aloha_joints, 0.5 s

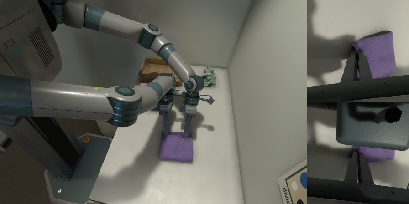R joints 74 -13 -113 61 -108 93 -99, 589 58 20, 12 -48 -87, -4 -88 48, 4. L joints 64 25 -85 70 93 -57 -144, 684 60 20, 0 -48 -88, 0 -88 48, 7. Torso joints 779. Base. Camera 623 -424 772, -14 66 -74, 98 19 -1
[1.122, 0.441, -1.491, 1.216, 1.627, -0.992, -2.508, 0.05, 1.289, -0.226, -1.970, 1.065, -1.878, 1.618, -1.727, 0.03, 0.779, 0.000, 0.000, 0.000]

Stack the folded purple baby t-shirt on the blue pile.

[1.143, 0.442, -1.500, 1.247, 1.607, -1.009, -2.461, 0.05, 1.312, -0.200, -1.953, 1.123, -1.867, 1.622, -1.707, 0.00, 0.779, 0.000, 0.000, 0.000]
